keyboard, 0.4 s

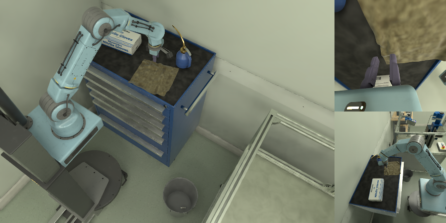R -40 1069 1007, 0 100 0, -36 0 -93, 26. Base. Camera 2095, 2 85 53, 100 -2 0

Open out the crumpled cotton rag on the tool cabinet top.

> a2 f36 s2
